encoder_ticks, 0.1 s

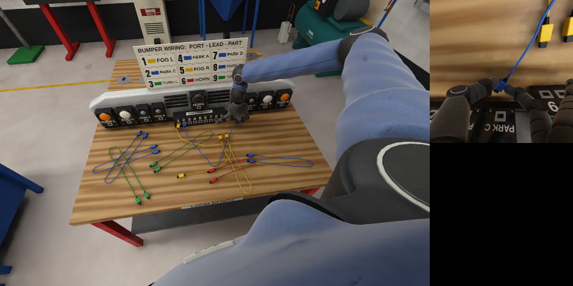R joints 78 59 -109 90 -59 -20 62, 747 -575 906, 14 -19 -97, 54 84 -9, 65, tips 0 -16 175, 15 126 155, -15 17 178. Torso joints 942. Base. Head -30 53. Camera 122 -48 1749, 52 -30 -80, -51 -86 0
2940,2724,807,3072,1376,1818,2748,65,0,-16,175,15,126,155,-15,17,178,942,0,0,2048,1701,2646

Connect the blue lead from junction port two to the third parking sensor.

2950,2730,814,3082,1357,1820,2753,49,0,-10,173,15,126,155,-15,6,174,942,0,0,2048,1702,2646
